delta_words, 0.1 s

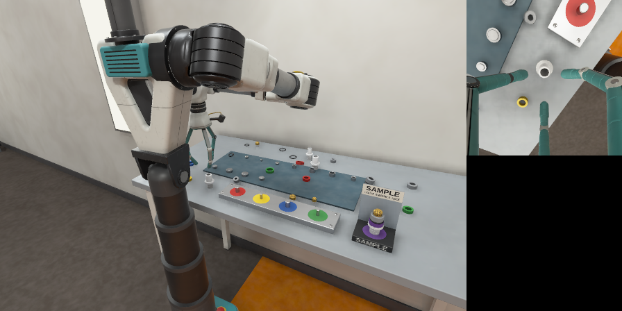R -143 446 916, 0 100 -1, -55 0 -83, 60, tips 0 -36 200, 32 18 200, -32 18 200. Base. Camera 561, -3 42 91, 100 8 0

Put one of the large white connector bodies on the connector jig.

R left 5 down 13 away 2 tipaway 0 close 25t500508498i490495498m510495498 B500500500
